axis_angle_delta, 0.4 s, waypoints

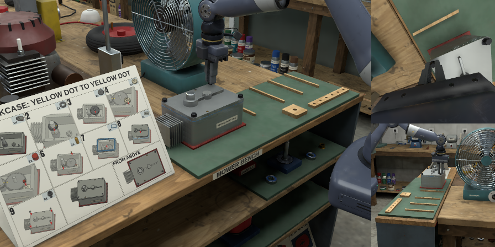R 633 -28 128, 0 1 -100, -93 36 0, 12. Base. Camera -48 1046 653, 52 -71 -48, -81 -59 0

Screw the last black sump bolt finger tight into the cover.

position: 0.0 0.0 0.0; rotation: 0.00 0.00 -1.00 36.7; gripper: 0.8
base: 0.0 0.0 0.0
